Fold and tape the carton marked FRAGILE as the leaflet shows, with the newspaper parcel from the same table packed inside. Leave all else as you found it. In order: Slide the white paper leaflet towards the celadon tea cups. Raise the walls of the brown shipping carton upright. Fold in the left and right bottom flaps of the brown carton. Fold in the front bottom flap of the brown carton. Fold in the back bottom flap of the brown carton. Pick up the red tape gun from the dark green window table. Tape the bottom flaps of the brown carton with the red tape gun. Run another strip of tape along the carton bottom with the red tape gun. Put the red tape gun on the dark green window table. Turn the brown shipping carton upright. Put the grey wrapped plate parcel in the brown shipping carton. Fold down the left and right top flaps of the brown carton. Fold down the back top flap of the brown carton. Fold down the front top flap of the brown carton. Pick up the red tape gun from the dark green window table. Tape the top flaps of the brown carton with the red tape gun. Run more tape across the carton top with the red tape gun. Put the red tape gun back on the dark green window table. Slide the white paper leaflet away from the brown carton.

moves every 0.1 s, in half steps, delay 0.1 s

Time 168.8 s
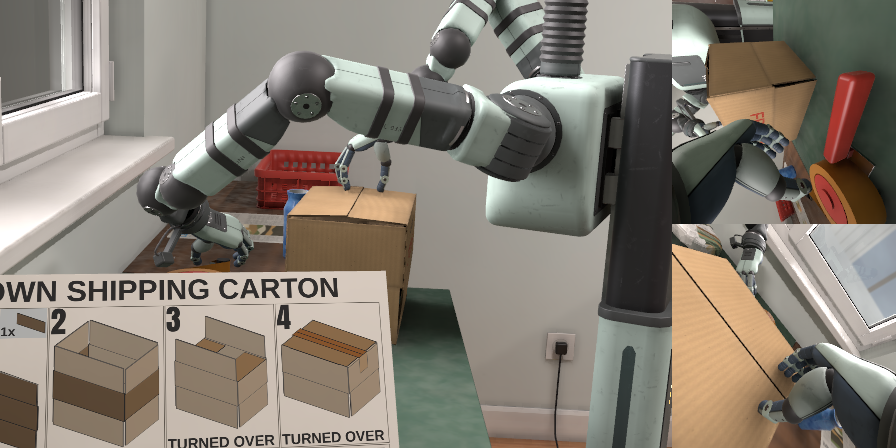C513 R514578677499600500400499505045t512511605i518569605m503570605r490571602e569486720 L457602635483570569403500477050t513492604i517429605m503429605r490429602e490529575

L497550508500502500500
L497550508
L499550506
L499546506500502500500
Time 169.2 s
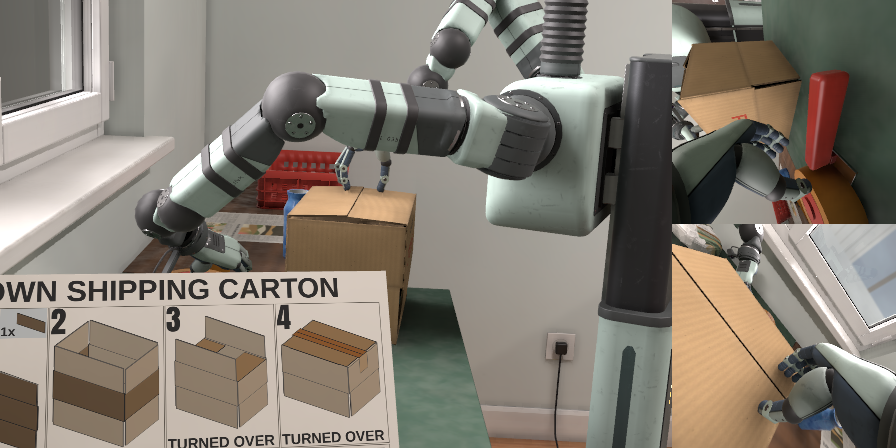C513 R514578677499600500400499505045t512511605i518569605m503570605r490571602e569486720 L457613637484570569402500478050t513492604i517429605m503429605r490429602e488538578

L499534506
L499524504
L499518504
L500516502
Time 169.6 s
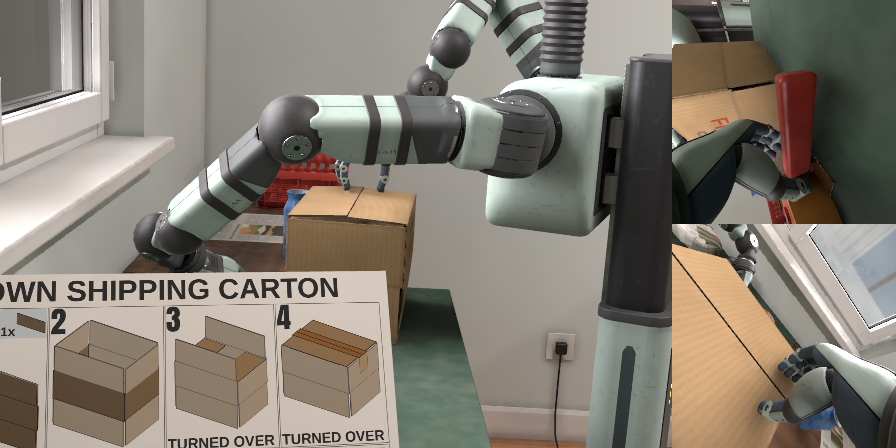C513 R514578677499600500400499505045t512511605i518569605m503570605r490571602e569486720 L457620637485570570402500479050t513492604i517429605m503429605r490429602e487543579

L500510502
L500504502
hold
Lt500498500i500502500m500502500r500502500
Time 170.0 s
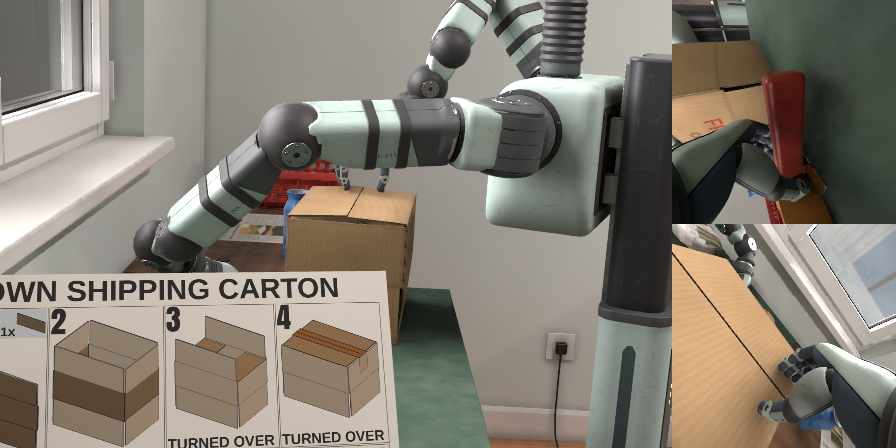C513 R514578677499600500400499505045t512511605i518569605m503570605r490571602e569486720 L456622637485570569402500479050t513492604i517429605m503429605r490429602e487544579

Lt500495500i500506500m500505500r500505500
Lt500495500r500505500
Lt500495500i500505500m500505500r500505500
Lt500496500i500505500m500505500r500505500
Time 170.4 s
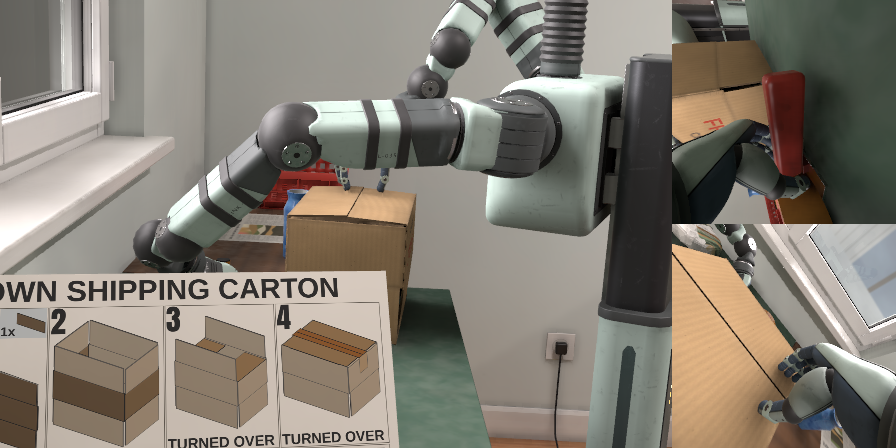C513 R514578677499600500400499505045t512511605i518569605m503570605r490571602e569486720 L456622637485570569402500479040t513487605i517435605m503434605r490434602e487544579

Lt500496500m500505500r500505500
Lt500496500i500504500m500505500r500505500
Lt500496500i500504500m500505500r500505500
Lt500496500i500504500m500505500r500505500
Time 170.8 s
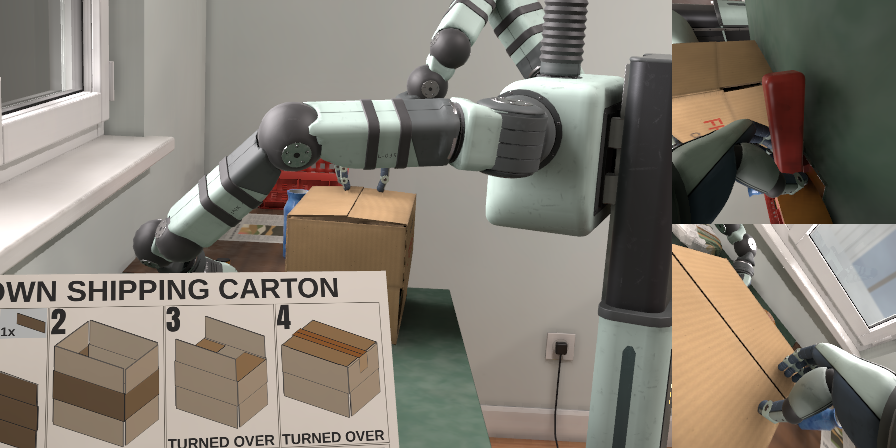C513 R514578677499600500400499505045t512511605i518569605m503570605r490571602e569486720 L456622637485570569402500479030t513483605i517440605m503441605r490440602e487544579

Lt500496500i500504500m500505500r500505500
Lt500496500i500504500m500505500r500505500
Lt500495500i500504500m500499500r500505500
Lt500495500i500504500r500505500
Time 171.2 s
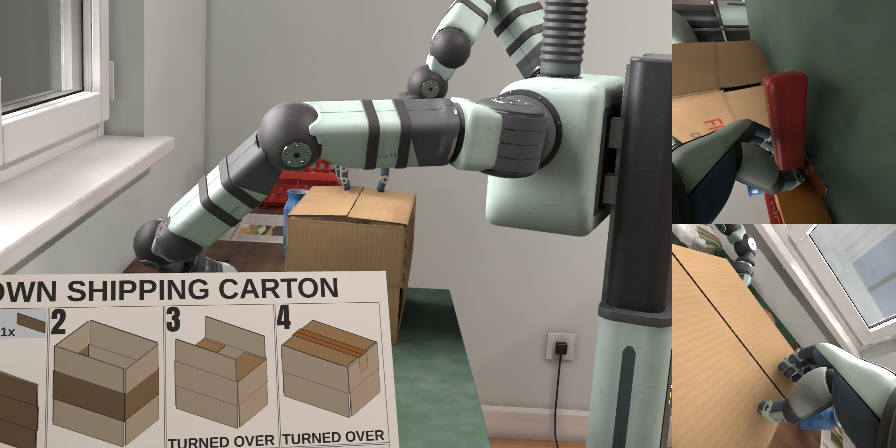C513 R514578677499600500400499505045t512511605i518569605m503570605r490571602e569486720 L456622637485570569402500479021t513478605i517445605m503445605r490446602e487544579

Lt499500500i500504500r500500499
Lt500492498i500504499m500504499r500502499
Lt502474490i500512495m500509497r500504499
Lt505461479i499520491m500513495r501505499
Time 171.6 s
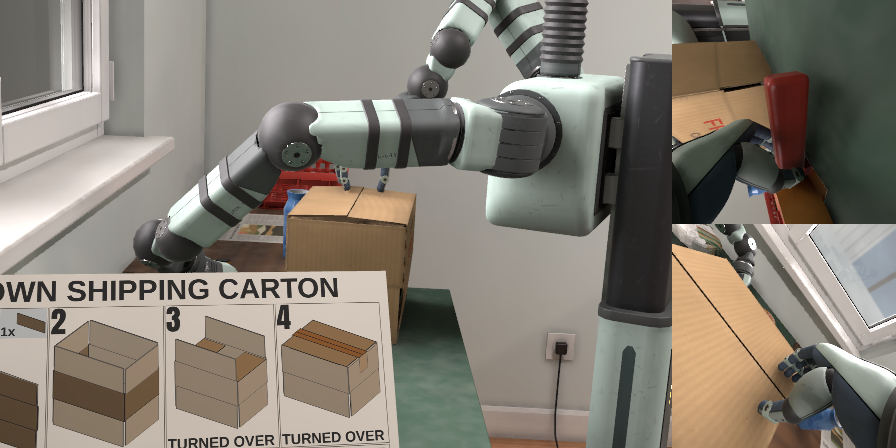C513 R514578677499600500400499505045t512511605i518569605m503570605r490571602e569486720 L456622637485570569402500479018t513476604i517447605m503446605r489446602e487544579

Lt506459476i499523489m500512495r501507498
Li500524489m501513495r501508497
Lt506461477
hold
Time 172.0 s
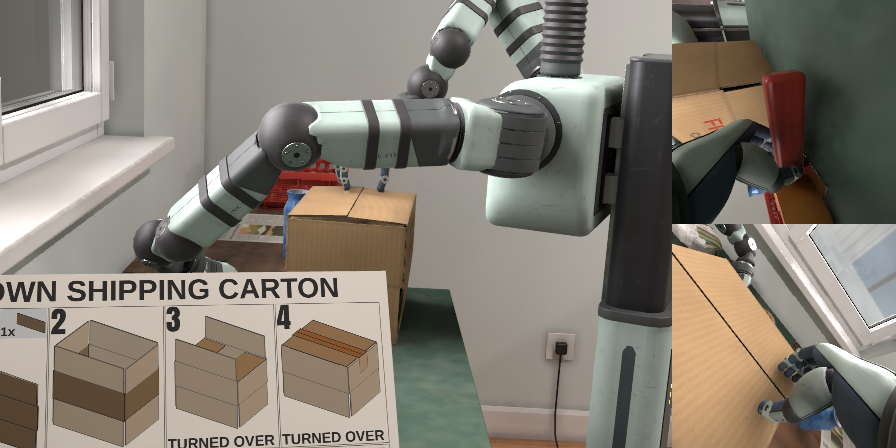C513 R514578677499600500400499505045t512511605i518569605m503570605r490571602e569486720 L456622637485570569402500479016t514474604i519447605m504446605r490446602e487544580

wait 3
L500500500
L500490500502500500500
L498480500504500501500
L500474502506500501500
L502468502508500501500
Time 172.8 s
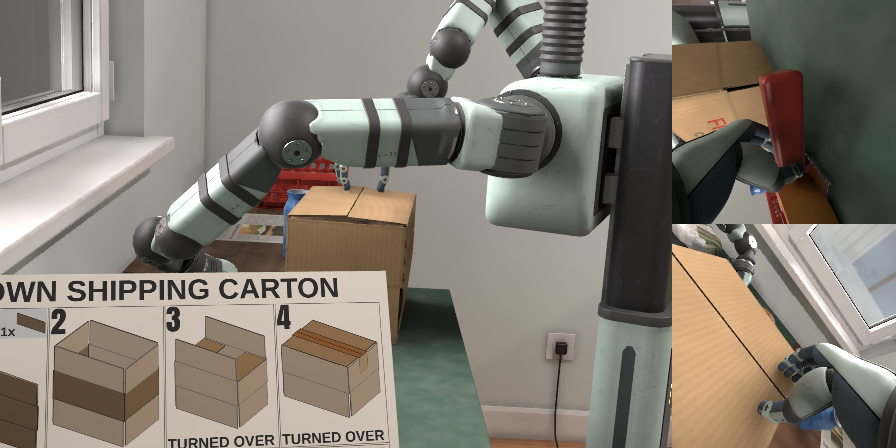C513 R514578677499600500400499505045t512511605i518569605m503569605r490571602e569486720 L456619637485569571402500479016t515475604i519447605m504447605r490448602e487543578

L504454502508500503500
L506442503508500503500t501460476m500511495r500503499
L504438502510500503500
L501438504510500501500
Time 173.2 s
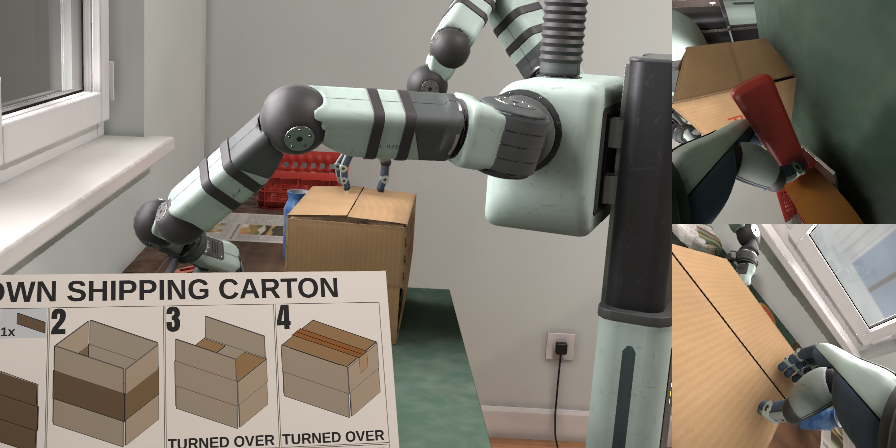C513 R514578677499600500400499505045t512511605i518569605m503569605r490571602e569486720 L457609637484565574402500478015t519475604i519446605m504448604r490451601e489535574

L499440504510500501500
L500440502510500503500t498460476i497525488
L500440502510500503500
L500438502510500503500
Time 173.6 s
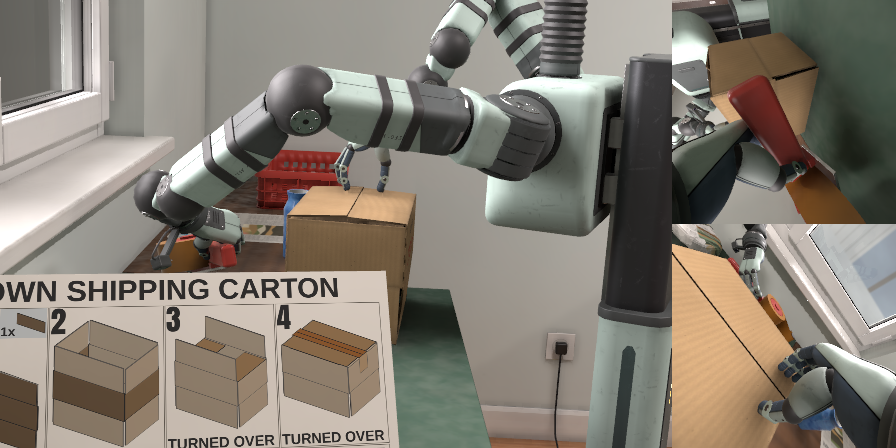C513 R514578677499600500400499505045t512511605i518569605m503569605r490571602e569486720 L457596637483560578402500478015t518475604i519446605m504448604r490451601e491529570

L506434499508496503500
L513428494504488502500t497460476
L515424492502486502500e538442458
L513422492502486500500
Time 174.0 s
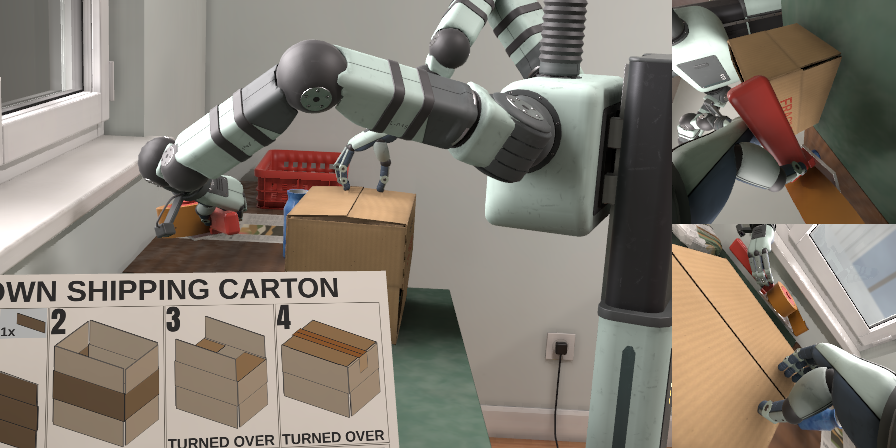C513 R514578677499600500400499505045t512511605i518569605m503569605r490571602e569486720 L458581636477557579404500473015t518475604i519446605m504448605r490451601e497518564

L511422491504488501500
L509422491504488502500
L507420491502486502500t497460476r501502500
L507426491502486500500
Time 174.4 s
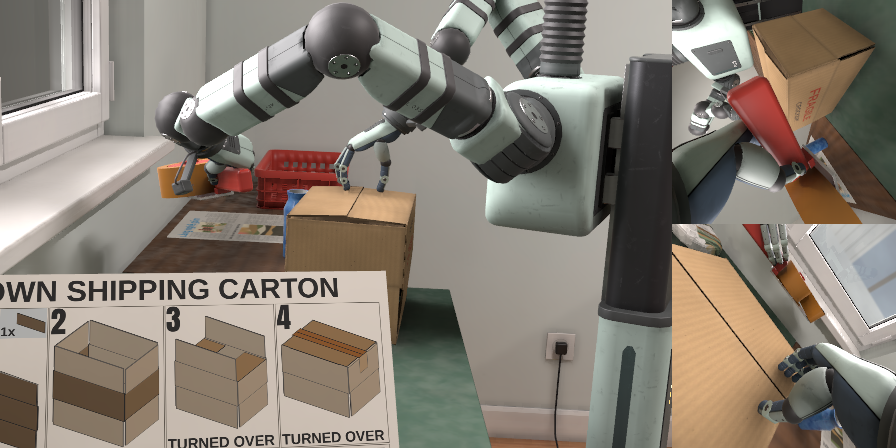C513 R514578677499600500400499505046t512511605i518569605m503570605r490571602e569486720 L460564634469556577407500463015t517475604i519446605m504448605r490450601e505508558

L505454495
hold
hold
Lt497460476m500511494r500504499
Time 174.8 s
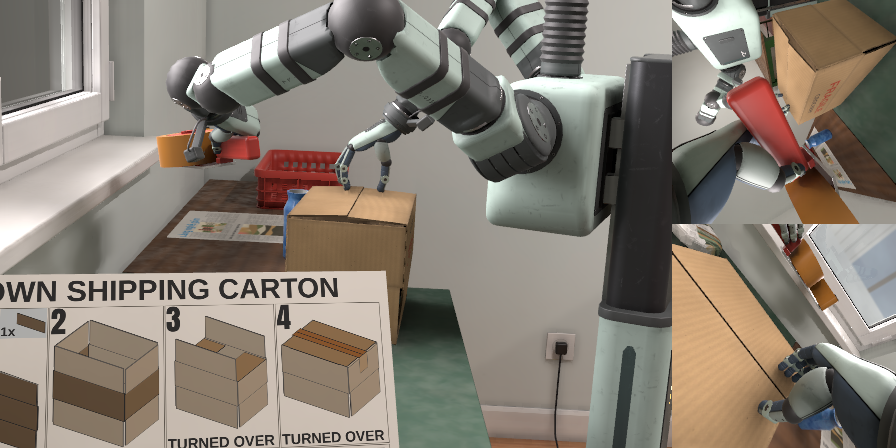C513 R514578677499600500400499505046t512511605i518569605m503570605r490571602e569486720 L460556633466556576409501459015t516475604i519447605m504448605r490449602e508506556

L500498502
hold
hold
L500498502
